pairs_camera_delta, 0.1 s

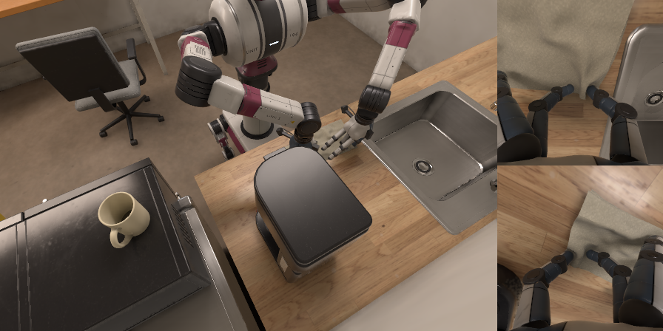R 180 -15 923, 5 51 86, 52 -74 41, 19, tips 0 -19 145, 23 98 133, 0 17 147, -23 102 129. L 383 -77 946, 4 52 86, 92 -36 17, 18, tips 0 19 145, 23 -103 129, 0 -17 147, -23 -103 129. Camera 1723, -5 -51 -86

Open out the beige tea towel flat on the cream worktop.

R: position x=+2 y=+1 z=+4 rotation rx=+0.4 ry=+0.0 rz=-0.2 grip=-8 thumb thumb_x=+0 thumb_y=+4 thumb_z=+0 index index_x=+0 index_y=+5 index_z=-4 middle middle_x=+0 middle_y=-5 middle_z=+0 ring ring_x=+0 ring_y=+0 ring_z=+0 | L: position x=-1 y=+3 z=+3 rotation rx=+0.1 ry=-0.2 rz=+0.1 grip=-8 thumb thumb_x=+0 thumb_y=-4 thumb_z=+0 index index_x=+0 index_y=+0 index_z=+0 middle middle_x=+0 middle_y=+5 middle_z=+0 ring ring_x=+0 ring_y=+0 ring_z=+0
